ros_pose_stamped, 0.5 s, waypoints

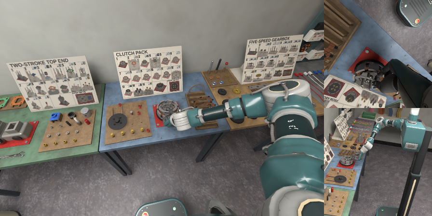R 557 -146 890, 96 6 -29, -29 14 -95, 0, tips 15 41 124, 17 53 126, 7 45 63, -10 42 56, -22 41 51. Base. Head -11 53. Camera 127 -18 1524, 59 -11 -80, -19 -98 0
pose: {position: {x: 0.5567, y: -0.1459, z: 0.8897}, orientation: {x: -0.538, y: 0.595, z: -0.372, w: 0.466}}
gripper: {position: 0.0000}
thumb: {thumb_x: 0.0149, thumb_y: 0.0406, thumb_z: 0.1242}
index: {index_x: 0.0167, index_y: 0.0527, index_z: 0.1255}
middle: {middle_x: 0.0066, middle_y: 0.0448, middle_z: 0.0629}
ring: {ring_x: -0.0098, ring_y: 0.0422, ring_z: 0.0562}
little: {little_x: -0.0217, little_y: 0.0412, little_z: 0.0513}
base: {forward: 0.0000, left: 0.0000, turn_left: 0.000}
head: {pan: -0.192, tilt: 0.924}

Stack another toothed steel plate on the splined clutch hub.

pose: {position: {x: 0.4994, y: -0.1449, z: 0.9073}, orientation: {x: -0.538, y: 0.595, z: -0.372, w: 0.466}}
thumb: {thumb_x: 0.0152, thumb_y: 0.0365, thumb_z: 0.1243}
index: {index_x: 0.0157, index_y: 0.0577, index_z: 0.1257}
middle: {middle_x: 0.0066, middle_y: 0.0448, middle_z: 0.0649}
ring: {ring_x: -0.0098, ring_y: 0.0402, ring_z: 0.0592}
little: {little_x: -0.0207, little_y: 0.0392, little_z: 0.0533}
